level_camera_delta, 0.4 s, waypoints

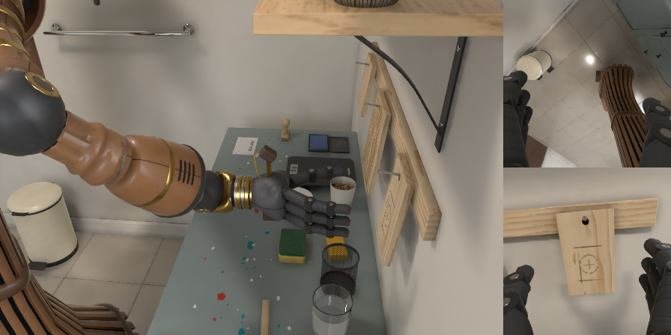R 134 437 602, 99 -4 -13, -13 0 -99, 126, tips 0 -73 145, 23 71 146, 0 71 147, -23 71 146. L -532 259 1467, 0 100 0, 61 0 -80, 126, tips 0 76 145, 23 -74 147, 0 -74 147, -23 -74 147. Camera 777, -2 53 85, 100 3 0

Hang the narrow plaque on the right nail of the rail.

R469496506500500496499t500500500i500500500m500500500r500500500 L500500500
